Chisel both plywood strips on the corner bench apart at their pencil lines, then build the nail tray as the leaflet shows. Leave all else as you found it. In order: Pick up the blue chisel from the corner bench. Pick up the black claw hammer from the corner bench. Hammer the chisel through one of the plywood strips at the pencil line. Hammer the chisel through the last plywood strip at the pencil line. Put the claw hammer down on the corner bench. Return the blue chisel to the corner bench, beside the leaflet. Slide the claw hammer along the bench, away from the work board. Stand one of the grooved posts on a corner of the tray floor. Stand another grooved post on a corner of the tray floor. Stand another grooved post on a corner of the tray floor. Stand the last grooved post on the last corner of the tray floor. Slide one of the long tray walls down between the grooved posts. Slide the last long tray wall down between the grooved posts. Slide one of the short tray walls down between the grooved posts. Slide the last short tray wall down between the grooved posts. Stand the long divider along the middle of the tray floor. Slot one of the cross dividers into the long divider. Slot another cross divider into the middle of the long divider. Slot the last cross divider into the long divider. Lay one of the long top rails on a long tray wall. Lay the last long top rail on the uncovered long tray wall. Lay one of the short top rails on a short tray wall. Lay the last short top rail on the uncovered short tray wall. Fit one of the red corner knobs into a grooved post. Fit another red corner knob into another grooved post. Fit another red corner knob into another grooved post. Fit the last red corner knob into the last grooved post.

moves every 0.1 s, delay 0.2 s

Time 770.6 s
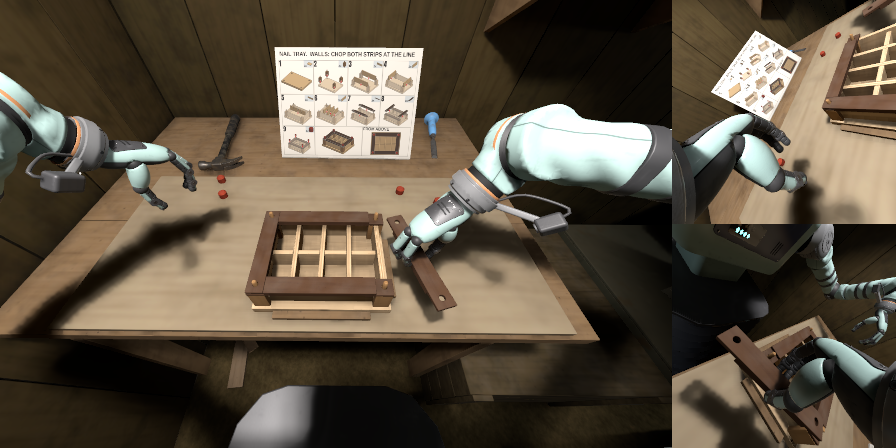C551 R529582299500600499401500485025t513520605i518557606m503557606e616535273 L432571319500600500449500414040t513487605i518434606m503435605e376570260 E501542

R484508512501510501500
R492512506501505501500
R498510502501502500500
R500506500501501500500
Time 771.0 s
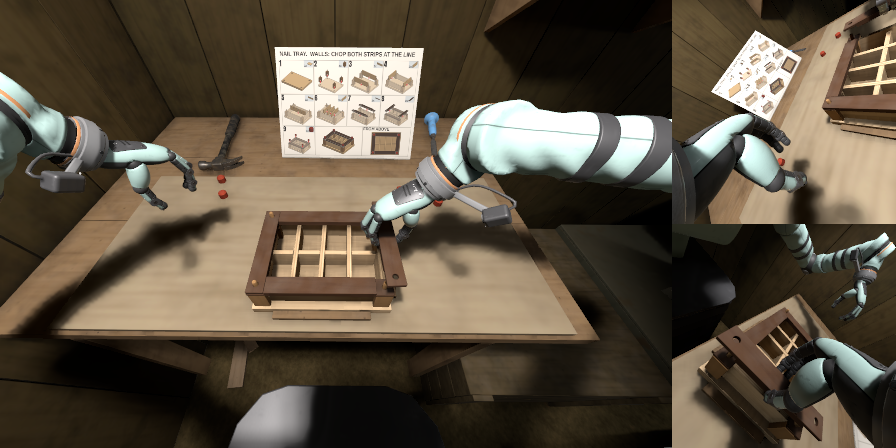C551 R521586305500600499400500500025t513520605i518557606m503557606e611536278 L432571319500600500449500414040t513487605i518434606m503435605e376570260 E501542

hold
R501500499
hold
hold
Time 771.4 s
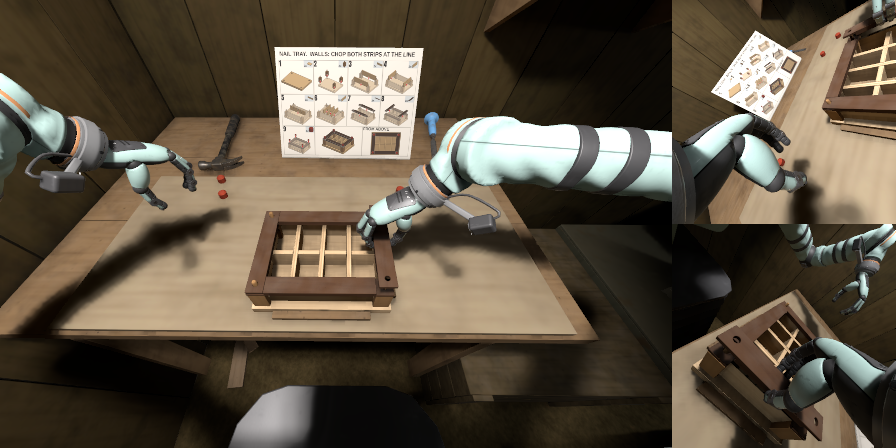C551 R521587306500600500400500501025t513520605i518557606m503557606e611537279 L432571319500600500449500414040t513487605i518434606m503435605e376570260 E501542

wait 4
R501498499
hold
hold
R500499498501500500500
R500500498
R500500499502500500500
R500500499
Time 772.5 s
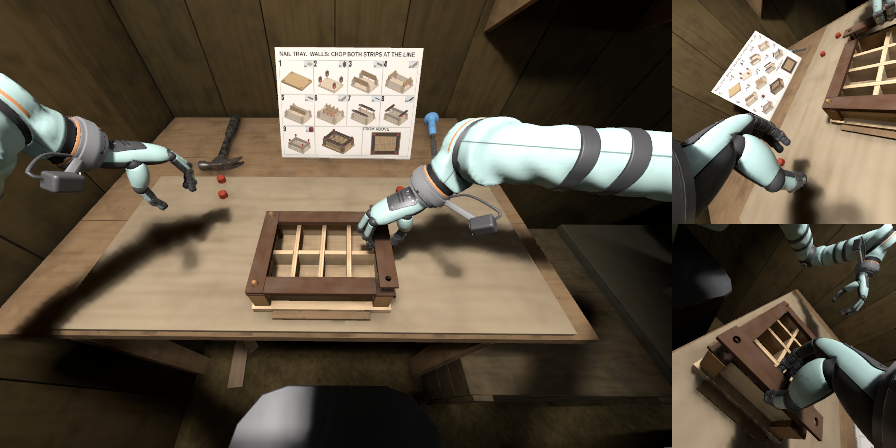C551 R521588305500600501400500501025t513520605i518557606m503557606e611537279 L432571319500600500449500414040t513487605i518434606m503435605e376570260 E501542

hold
hold
hold
R500499499
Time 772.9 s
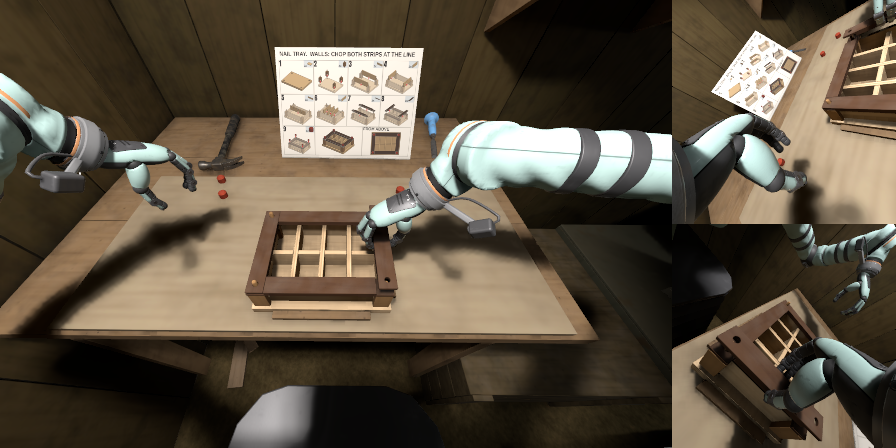C551 R521588305500600502400500501025t513520605i518557606m503557606e611538279 L432571319500600500449500414040t513487605i518434606m503435605e376570260 E501542

R500500499501500501500
R500501499m501493497
R500501499
R500501499
R501501499
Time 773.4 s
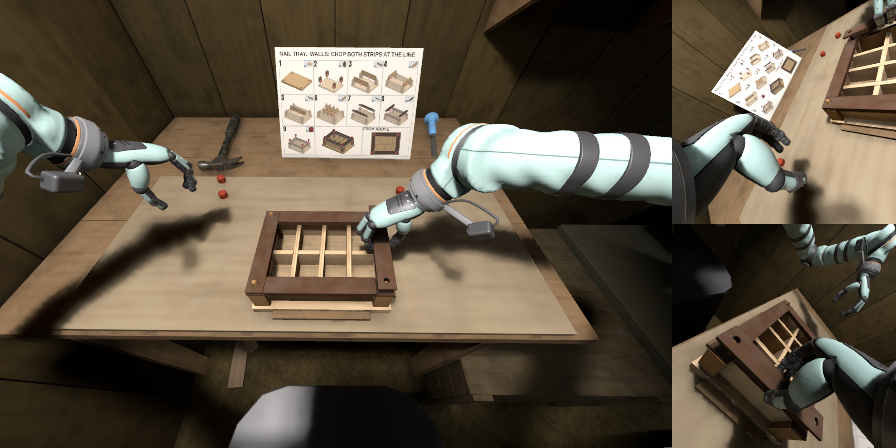C551 R521589306499600503400499501025t513520605i518557606m504557605e611538279 L432571319500600500449500414040t513487605i518434606m503435605e376570260 E501542

R501501499
R500502499
hold
R501500499
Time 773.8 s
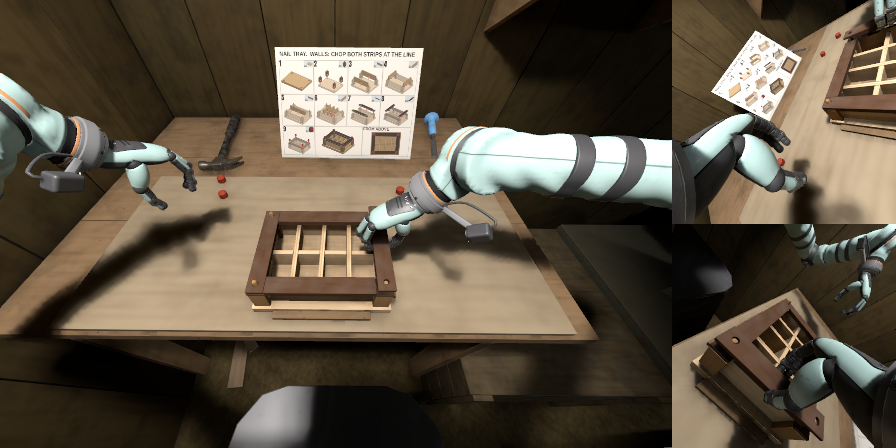C551 R521590306499600503400499501025t513520605i518557606m504557605e611539279 L432571319500600500449500414040t513487605i518434606m503435605e376570260 E501542

hold
hold
hold
hold
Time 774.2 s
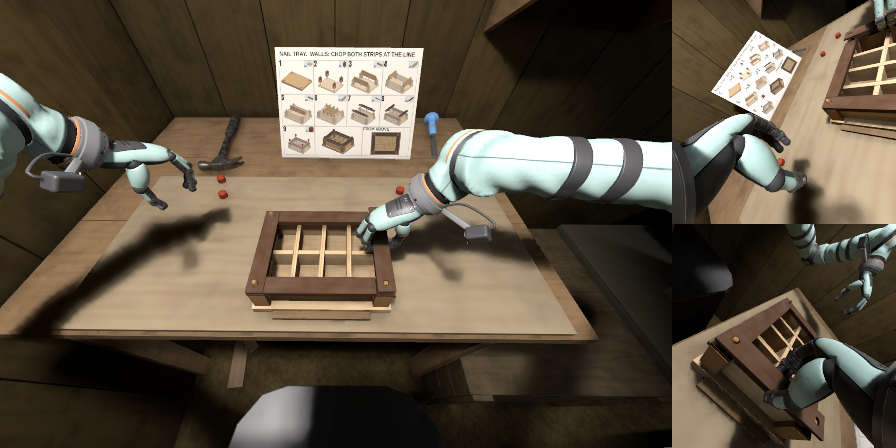C551 R521590306499600503400499501025t513520605i518557606m504557605e611539279 L432571319500600500449500414040t513487605i518434606m503435605e376570260 E501542

R500498498
R501499498
R501499498
R501499498
hold
R500500499
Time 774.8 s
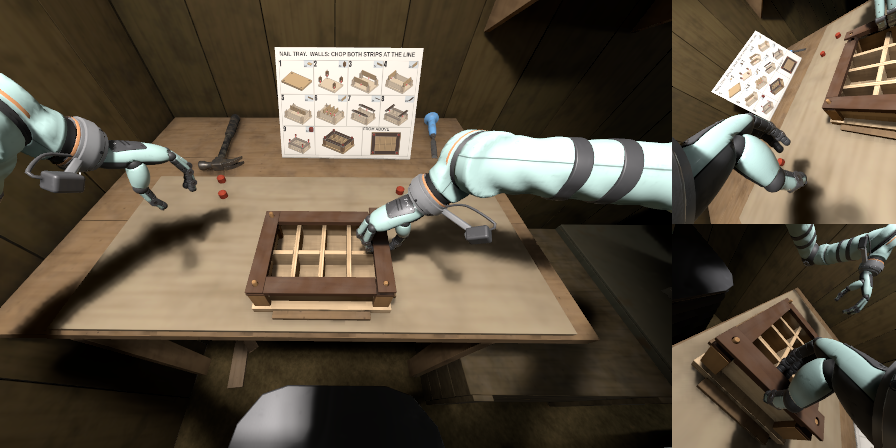C551 R521591305499600503400499501025t513520605i518557606m504557605e612539278 L432571319500600500449500414040t513487605i518434606m503435605e376570260 E501542

hold
R500500499
hold
hold
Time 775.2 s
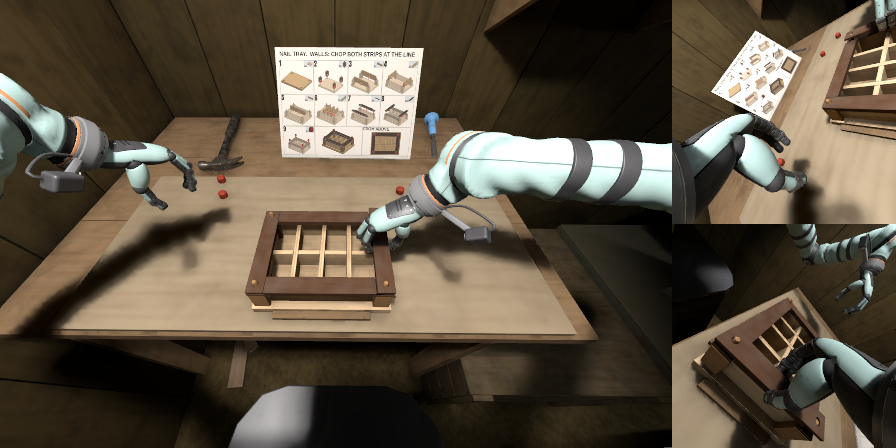C551 R521591305499600503400499501025t513520605i518557606m504557605e611539279 L432571319500600500449500414040t513487605i518434606m503435605e376570260 E501542

hold
R501499499499501500500
R500501500498501500500
R500502500498500500500
R500502500498500499500
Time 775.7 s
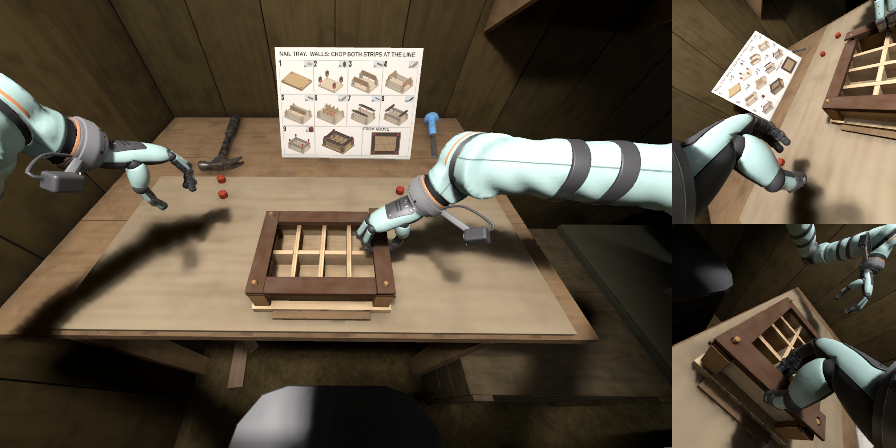C551 R521592306500600501400499502025t513520605i518557606m504557605e611540279 L432571319500600500449500414040t513487605i518434606m503435605e376570260 E501542

R500502499
R500502499499500500500
R500502499
hold
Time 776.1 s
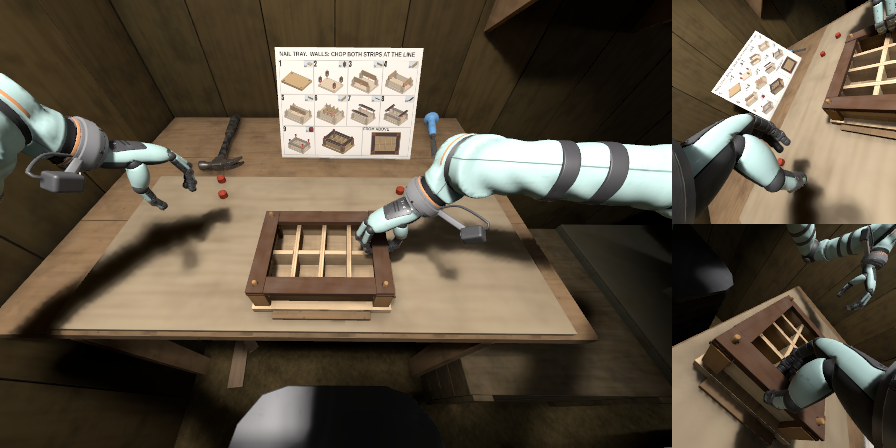C551 R521593306500600499400500502025t513519605i518556606m504557605e611541280 L432571319500600500449500414040t513487605i518434606m503435605e376570260 E501542

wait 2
R501500499t501510498i499494499m500497499
Rt500501500i500500501m500500501
Rt500499500i500501500m500501500
Rt500498500i500501500m500502500
Rt500498500i500502499m500502499
Rt500497500i500503500m500503500
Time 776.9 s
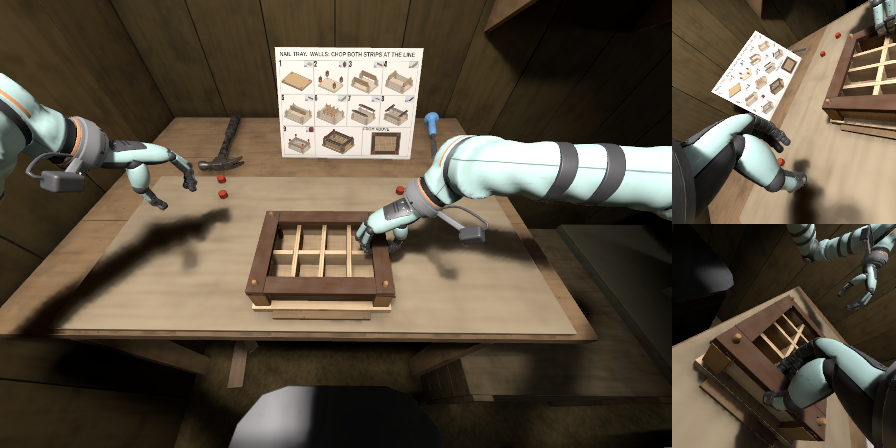C551 R521594306500600499400500502028t513517605i518558606m504559605e611541280 L432571319500600500449500414040t513487605i518434606m503435605e376570260 E501542

Rt500494499i500508499m500507500
Rt500496499m499505500
Ri500504499m499504500
Ri500501500
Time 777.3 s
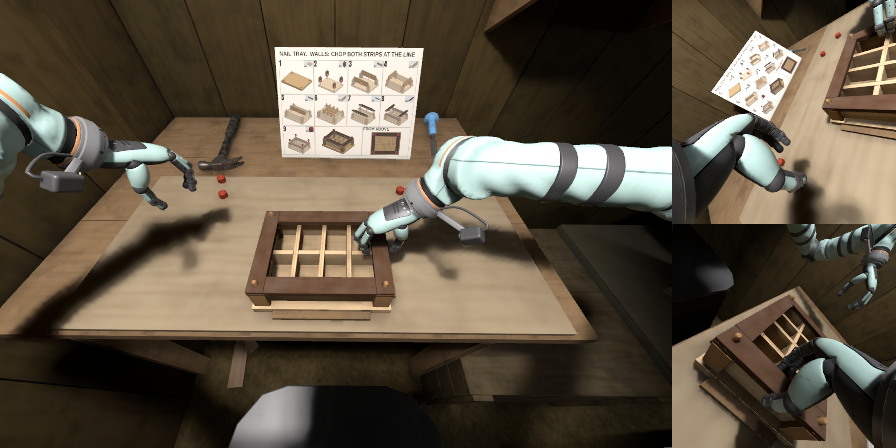C551 R521594306500600499400500502040t513513604i518565605m504565605e611541280 L432571319500600500449500414040t513487605i518434606m503435605e376570260 E501542

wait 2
R500495499
R500488499t500501500e500492499
R500483499e499489499
R500481498
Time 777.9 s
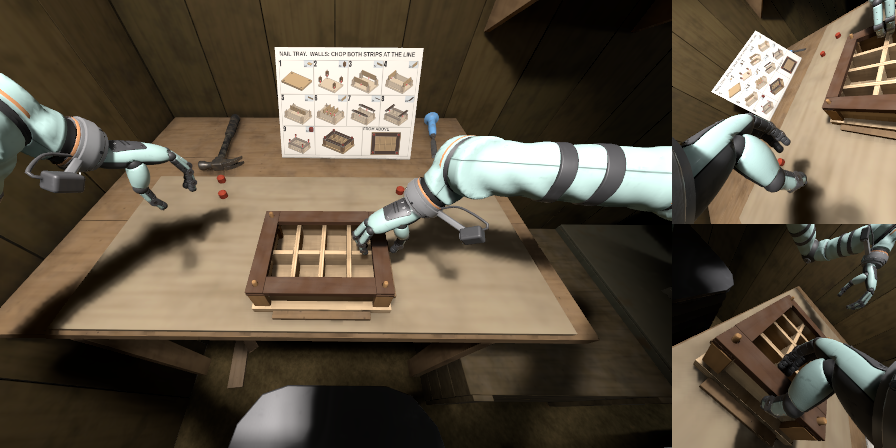C551 R521593306500600499400500502040t513512604i518566605m503565605e611539279 L432571319500600500449500414040t513487605i518434606m503435605e376570260 E501542

R501486498
R501493499
hold
hold
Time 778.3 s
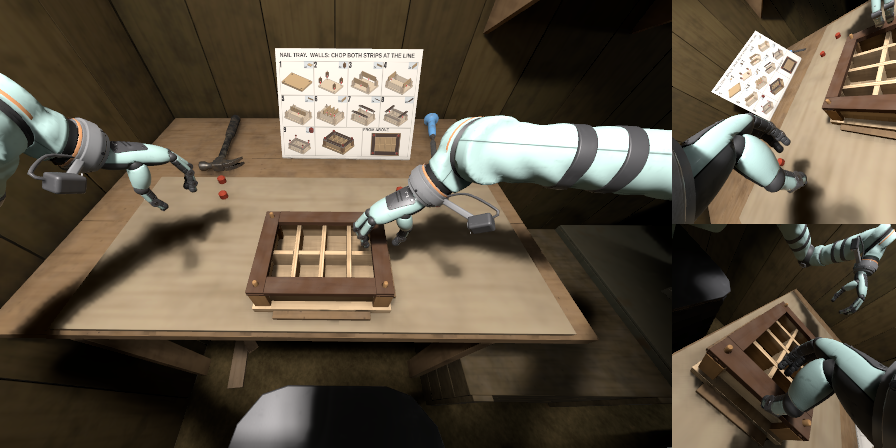C551 R521587306500600499400500502040t513513604i518566605m503565605e611537279 L432571319500600500449500414040t513487605i518434606m503435605e376571260 E501542

R500498499
hold
hold
Rt499499500i500501500
Rt499494501i500507501m500504501
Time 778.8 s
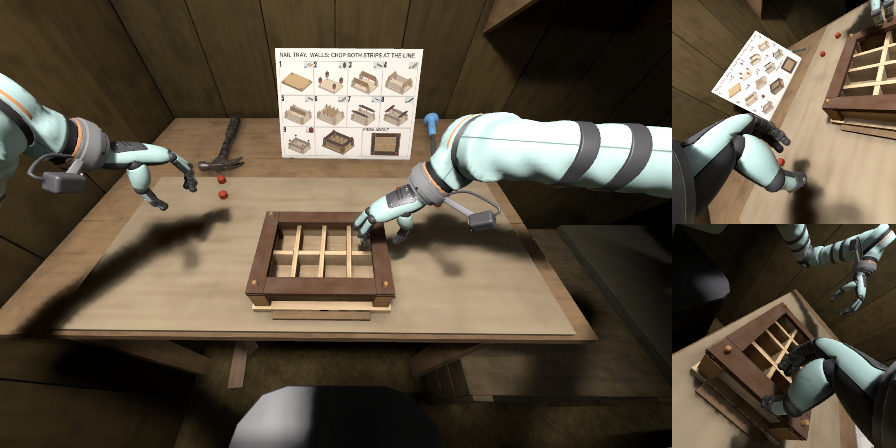C551 R521586306500600499400500502040t513513604i518566605m503565605e611536279 L432571319500600500449500414040t513487605i518434606m503435605e376571260 E501542

Rt499486501i501514501m501512501
Rt500481500i502520499m502519501
Rt500482498m502520499
hold
Ri500505499
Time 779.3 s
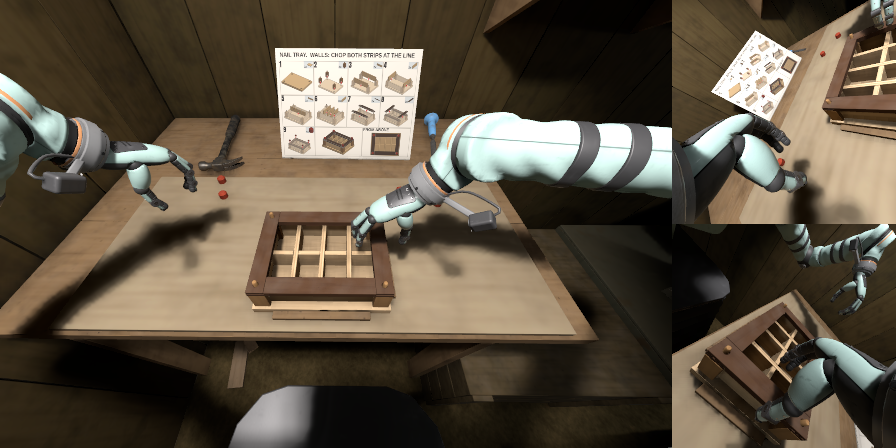C551 R521586306500600499400500502079t512494604i520586605m505585606e611536279 L432571319500600500449500414040t513487605i518434606m503435605e376571260 E501542

hold
Rm500501500
hold
R502498502500501500500t500511501i500492501m500494500
R504497507500502500500t500517501i500488501m500488500
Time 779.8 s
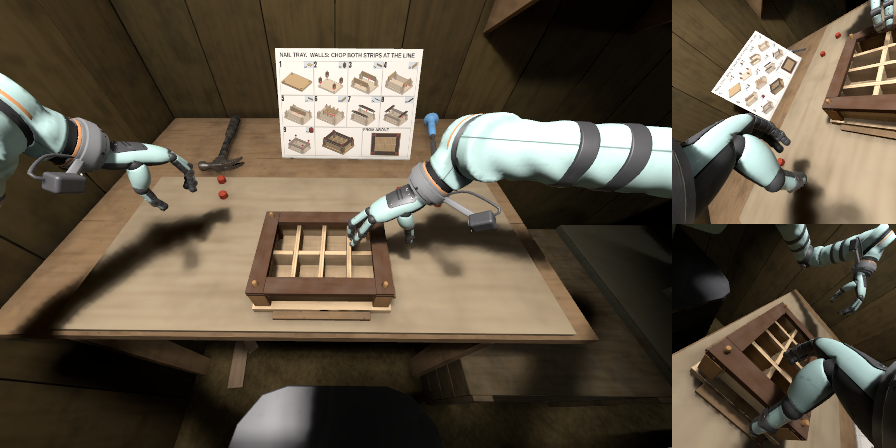C551 R521586306500600499400500502080t512490603i520590604m505590605e611536279 L432571319500600500449500414040t513487605i518434606m503435605e376571260 E501542

R508495517500504500500t500516501i500488500m500488500
R513492529501507500500t500514500i500488500m500488500
R516493537501510500500t500506500i500488500m500488500
R518496541501511500500t500506500i500493500m500488500
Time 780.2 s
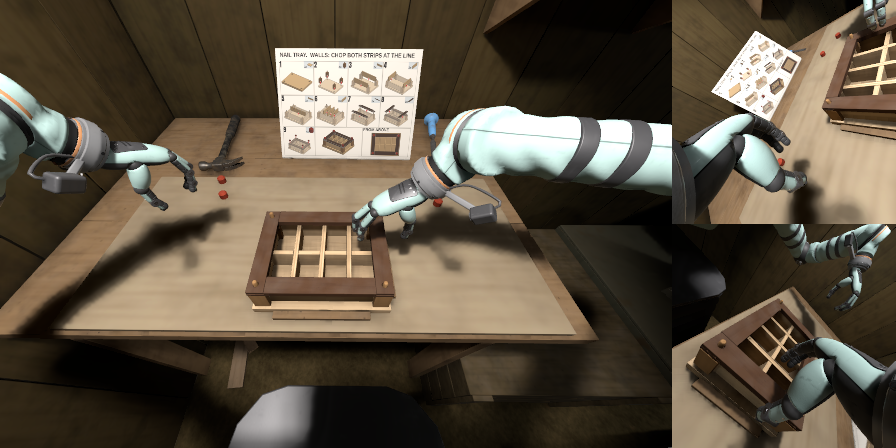C551 R523585312500600499400500507059t512505604i520577605m505578605e611536279 L432571319500600500449500414040t513487605i518434606m503435605e376571260 E501542

R518502543501511500500t500504500i500495500m500495500
R518508542501511500500i500496500m500495500
R517514541501511500500t501504500i500497500m500499500e492507508
R517518540501511500500t500501500m500498500e490510510
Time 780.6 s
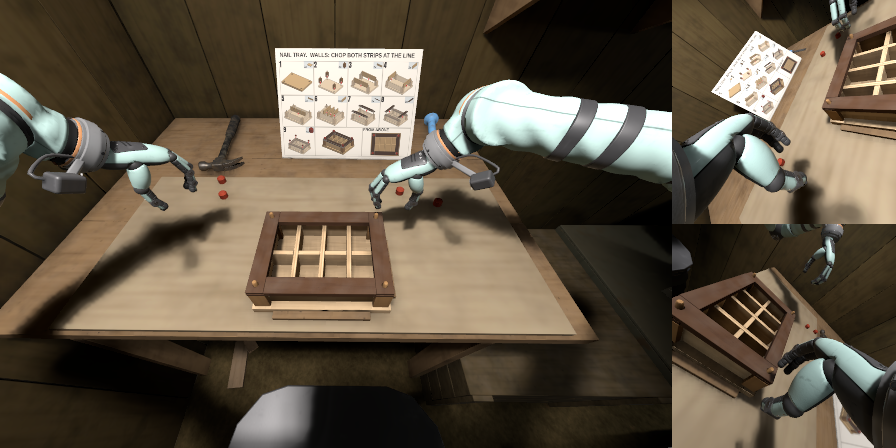C551 R531585330500600499403500523042t512512604i520567605m505567605e609539281 L432571319500600500449500414040t513487605i518434606m503435605e376571260 E501542

R517520540501511499500t501504500i500498500m500498500
R517521540501511500500t501509499i500495500m500495499 L500499499500501500500
R516520539502511500500t500499500i501500500m500499500
R515520536502510499500i500501500m500501500
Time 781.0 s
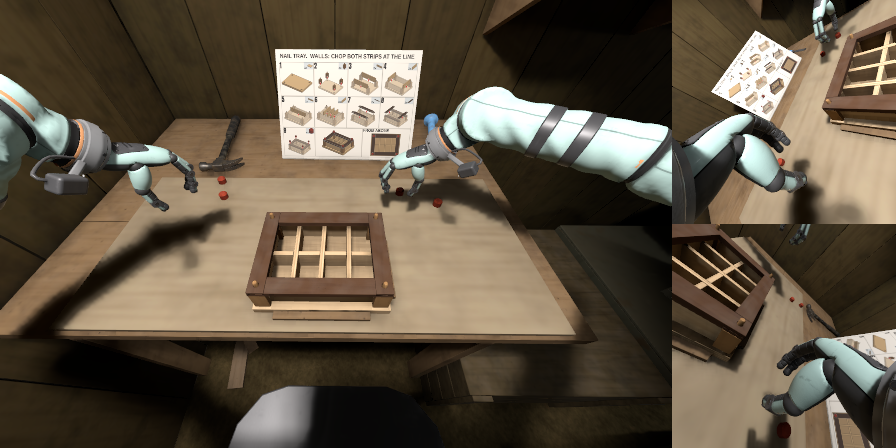C551 R538594349500600499407500538036t513515604i520564605m505565605e605545285 L432571320500600500449500414040t513487605i518434606m503435605e376571260 E501542

R512515529501508499500
R508510519501506500500i500501500
R504505510
R502501503 L501498498
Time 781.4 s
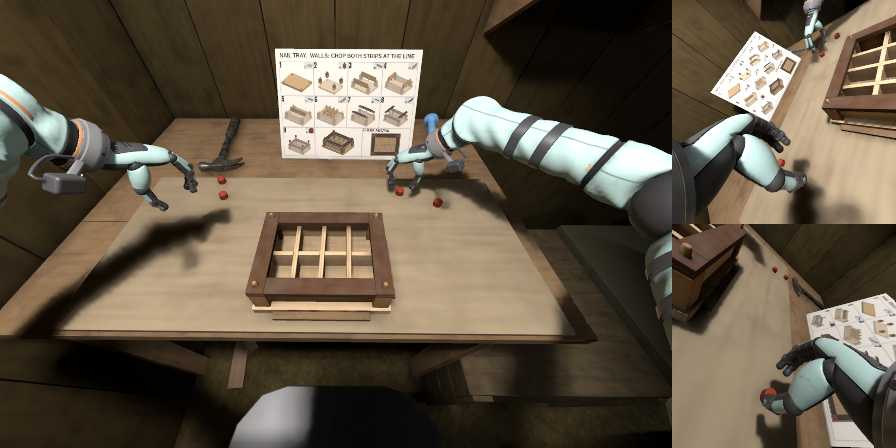C551 R545602364500600499414500551037t513514604i520564605m505564605e599550289 L432571319500600500448500415040t513487605i518434606m503435605e376571260 E501542

hold
hold
hold
R501508499500502500500
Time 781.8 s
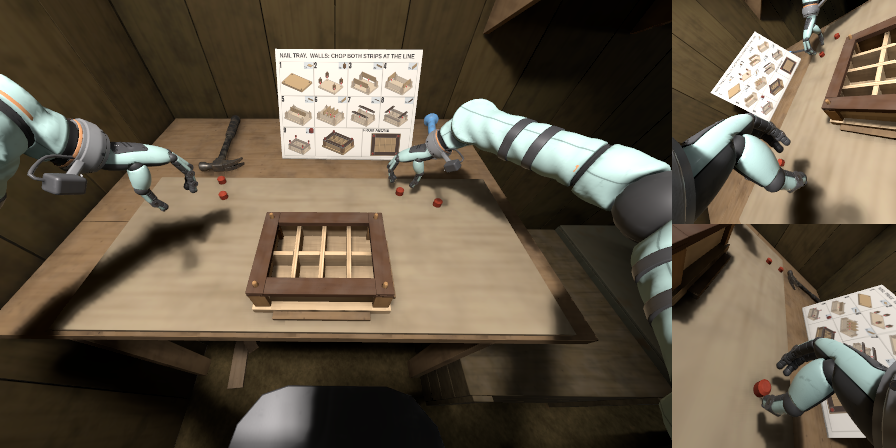C551 R545603365500600500414500551038t513514604i520564605m505565605e598551290 L432571319500600500448500415040t513487605i518434606m503435605e376571260 E501542

R501516499500503500500
R501516499501502500500
R500511499
R500506498
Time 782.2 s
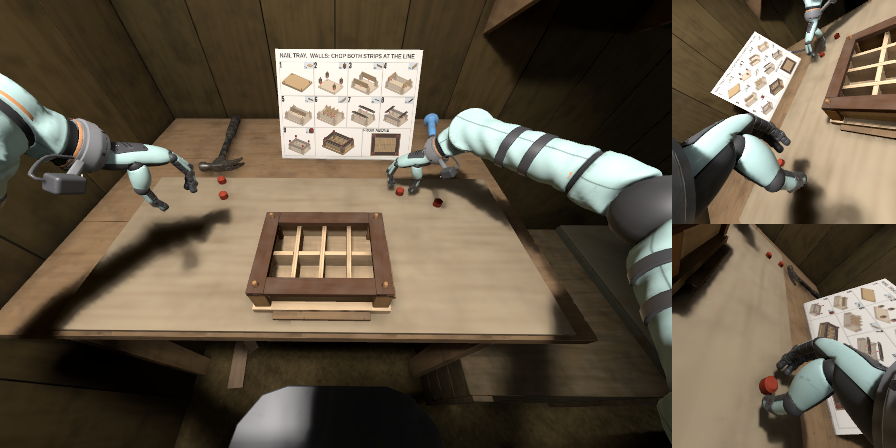C551 R545608365500600500416500554038t513514604i520564605m505565605e598554290 L432571319500600500448500415040t513487605i518434606m503435605e376571260 E501542

hold
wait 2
Rt500505500i500495500m500496500
hold
Ri500495500m500495500
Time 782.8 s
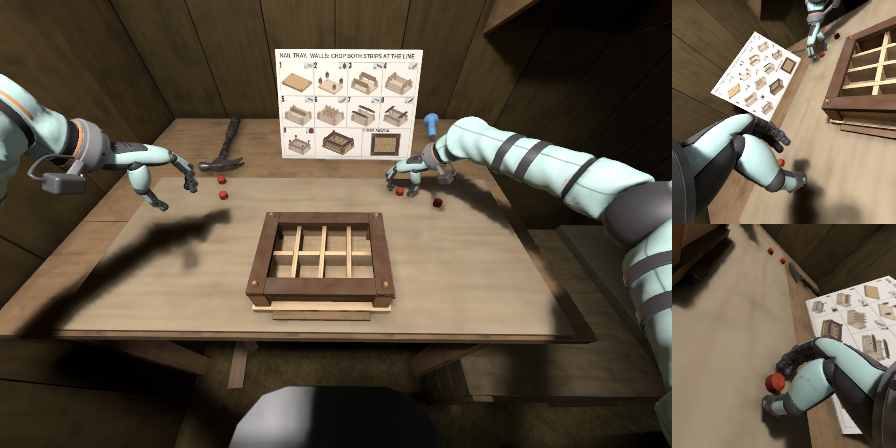C551 R545610365500600500416500554038t513514604i520564605m505565605e598555290 L432571319500600500448500415040t513487605i518434606m503435605e376571260 E501542

Rt500504500i500495500m500496500
Rt500504500i500495500m500496500
Ri500495500m500496500
Rt500504500i500495500m500496500
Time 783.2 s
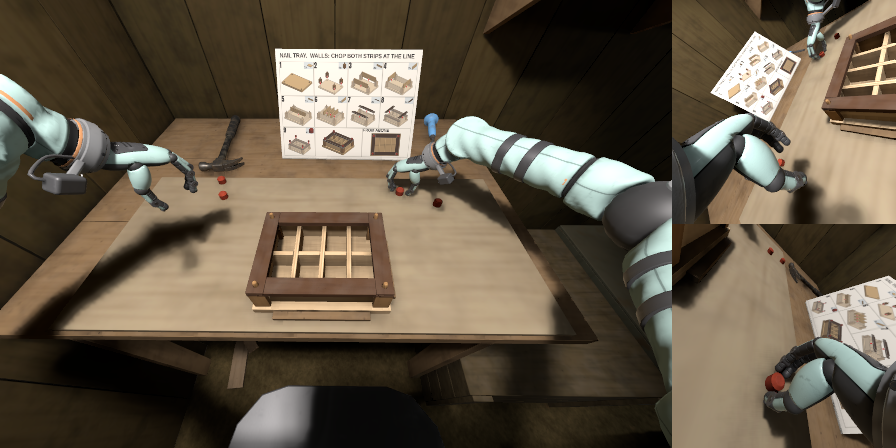C551 R545610365500600500416500554026t513519604i520558605m505559605e598555290 L432571319500600500448500415040t513487605i518434606m503435605e376571260 E501542

Rt500504500i500495500m500496500
Rt500504500i500495500m500496500
Rt500499500i500500499m500496500
Ri500500499m500495500
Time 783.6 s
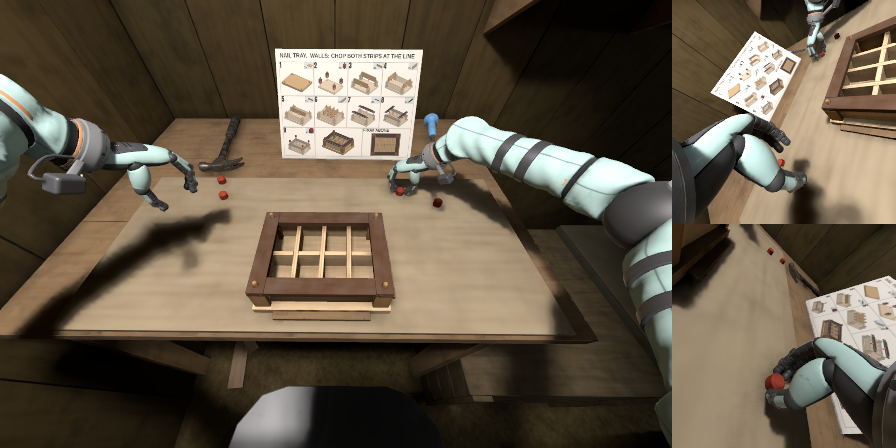C551 R545610365500600500416500554018t513523604i520553606m505554605e598555290 L432571319500600500448500415040t513487605i518434606m503435605e376571260 E501542

Rm500495500
Rt500504499i500499500m500500499
Rt501509498i499497500m500500499
Rt500507499i499498500m500501499
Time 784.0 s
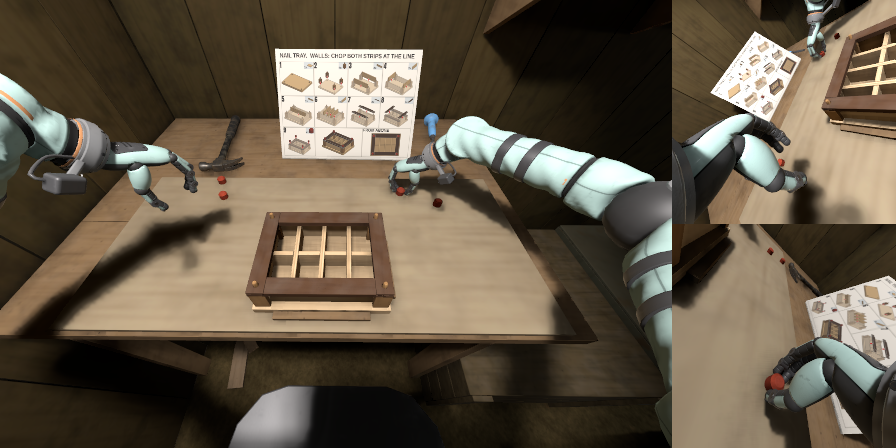C551 R545610365500600500416500554018t513521604i520553605m505550605e598555290 L432571319500600500448500415040t513487605i518434606m503435605e376571260 E501542

Ri499497499m500499499
Ri499496499m500498499
Rt501506499m500497499
Ri500496499
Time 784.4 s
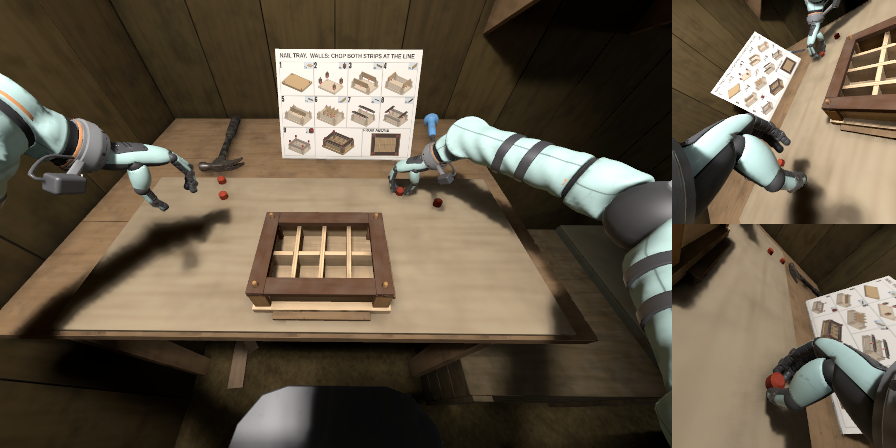C551 R545610365500600500416500554016t512524604i520553605m505552605e598555290 L432571319500600500448500415040t513487605i518434606m503435605e376571260 E501542

hold
Rt501507498
hold
Ri499495498
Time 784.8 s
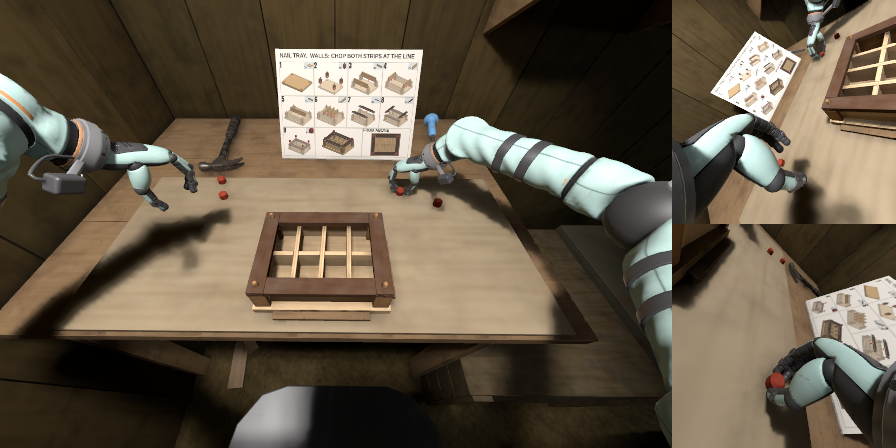C551 R545610365500600500416500554015t512524604i520553605m506551605e598555290 L432571319500600500448500415040t513487605i518434606m503435605e376571260 E501542

Rm500497499
R500494499i499495499e497495503
R500488499t501507498
R499479495500499499500t501508498
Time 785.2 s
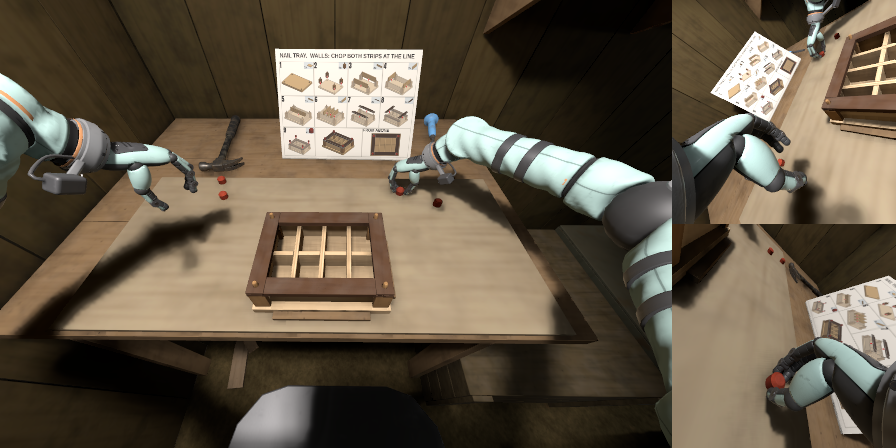C551 R545610365500600500416500554015t512524604i520552605m506551605e598554290 L432571319500600500448500415040t513487605i518434606m503435605e376571260 E501542

R494469488500496500500
R488467478500492500500i499494498m499497499
R483469469500488500500t501508498
R479472463499486500500
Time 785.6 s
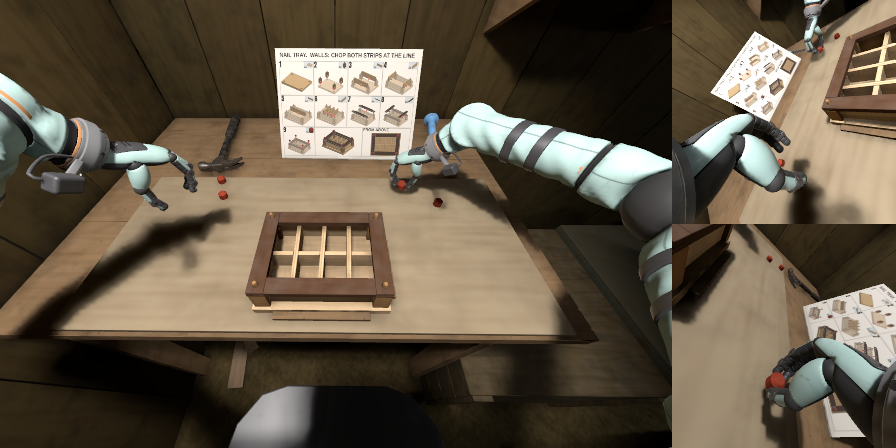C551 R542598360500600501413500548015t512524604i520552605m506551605e601547288 L432571319500600500448500415040t513487605i518434606m503435605e376571260 E501542

R477474459499484500500m500497499
R476475458499483500500e503486496
R476475458499484500500
R477479459499484500500
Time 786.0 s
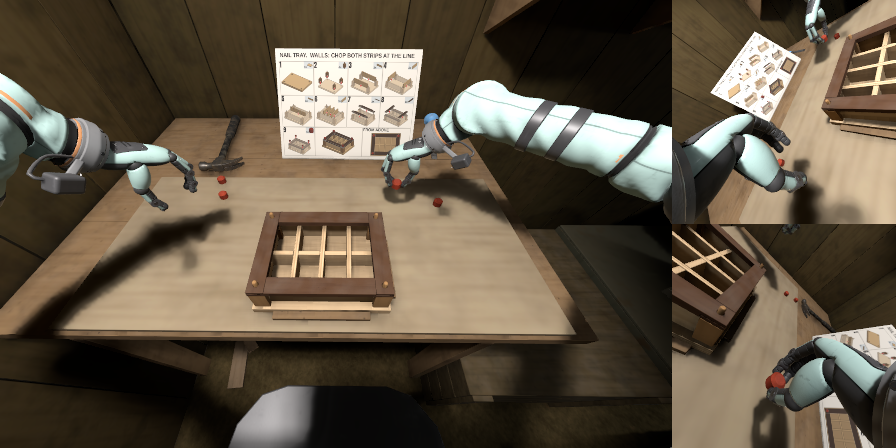C551 R534588346500600501405500530014t512524604i520552605m505550605e604541285 L432571319500600500448500415040t513487605i518434606m503435605e376571260 E501542

R478486461498484500500
R482495469498487500500
R489504480499492501500
R495508489499496501500
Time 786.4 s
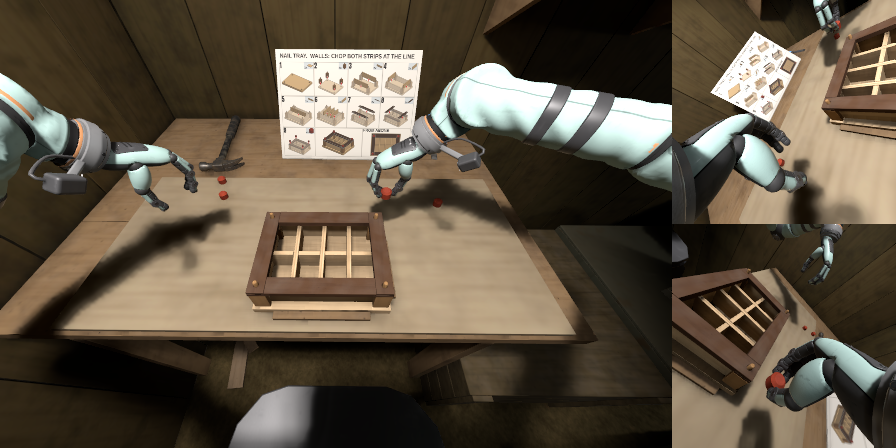C551 R524581330501600500400501508014t512524604i520552605m505550605e604538285 L432571320500600500448500415040t513487605i518434606m503435605e376571260 E501542

R499507495
R500505497
hold
hold
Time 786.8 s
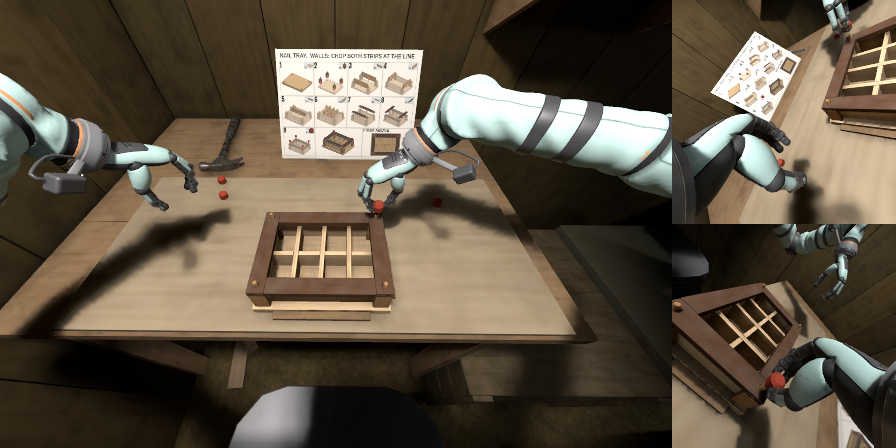C551 R521585326500600500400500503014t512524604i520552605m505550605e604540285 L432571320500600500448500415040t513487605i518434606m503435605e376571260 E501542

hold
R501499499
R501501500501499500500
R501503500
R500503499
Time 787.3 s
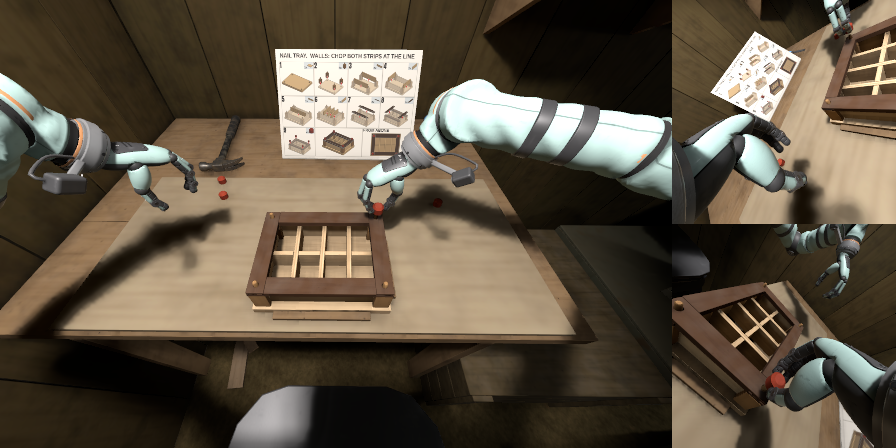C551 R522586326500600500400500502014t512524604i520552605m505550605e604540285 L432571320500600500448500415040t513487605i518434606m503435605e376571260 E501542

R500503499
R501502499
R501502499
hold
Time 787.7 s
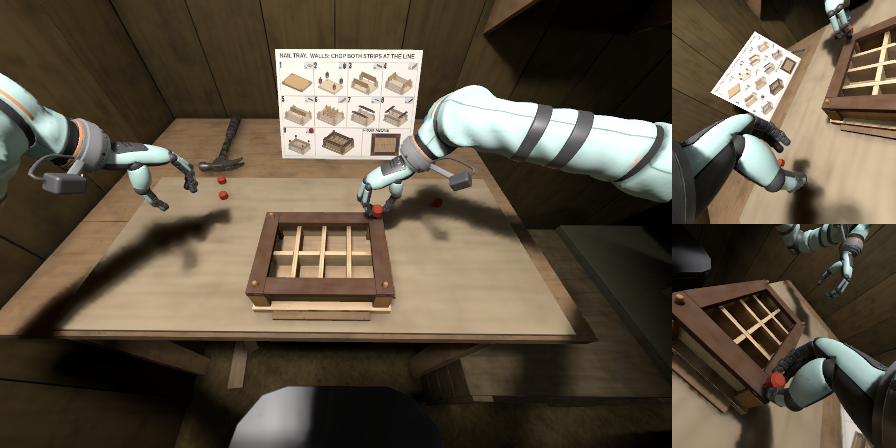C551 R521588326500600500400500502014t512524604i520552605m505550605e604541286 L432571320500600500448500415040t513487605i518434606m503435605e376571260 E501542

R501501498
R501502498
hold
hold
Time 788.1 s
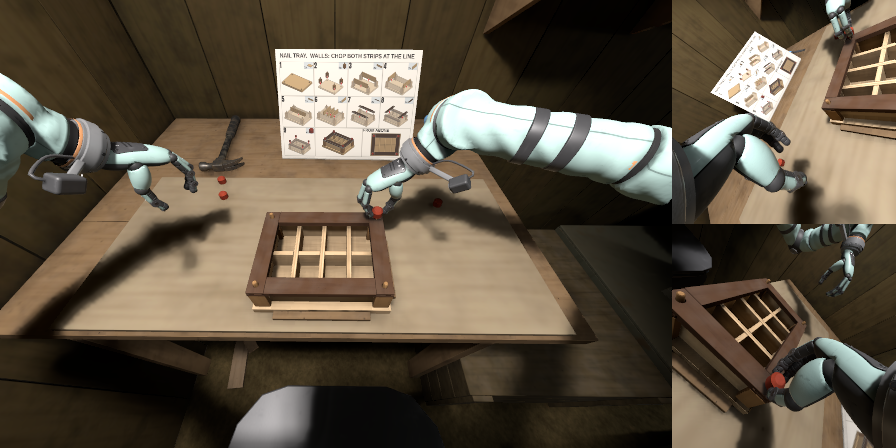C551 R522589326500600500400500502014t512524604i520552605m505550605e604542285 L432571320500600500448500415040t513487605i518434606m503435605e376571260 E501542

R500499499
hold
hold
hold
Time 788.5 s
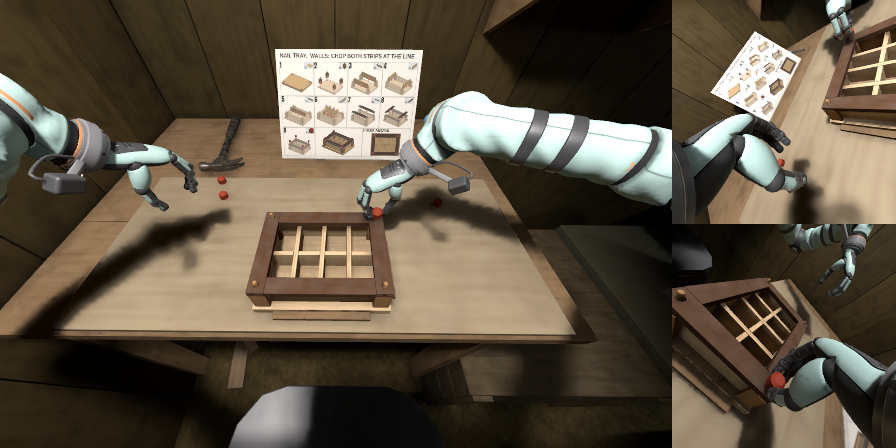C551 R521589326500600500400500502014t512524604i520552605m505550605e604542286 L432571320500600500448500415040t513487605i518434606m503435605e376571260 E501542

R501500499t502513497i498491497m500496499
R501502499t502516496i498490496m500495498
R500503499i498489496m500494498
R500502499t502516495
R501501499
R501502499
